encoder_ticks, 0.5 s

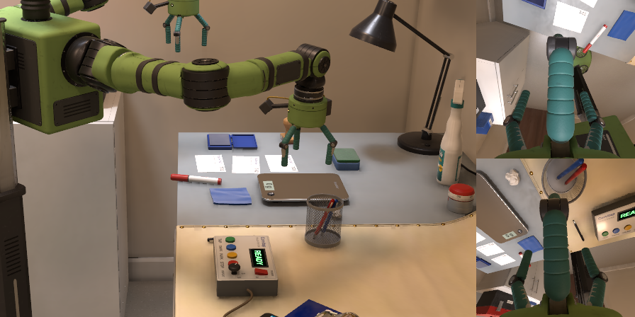R joints 57 98 -57 94 -83 90 -146, 344 -547 182, 2 5 -100, -60 -80 -5, 102. L joints 102 4 -74 68 95 -110 67, 493 -25 321, 0 0 -100, 0 -100 0, 102. Torso joints 704. Camera -995 -1511 825, 71 61 -36, 66 -75 2
2702,3163,1402,3116,1105,3068,387,102,3208,2088,1207,2821,3131,798,2812,102,704

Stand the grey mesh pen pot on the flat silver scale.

2743,3152,1304,3084,1062,3028,394,102,3208,2089,1207,2822,3131,798,2812,102,705
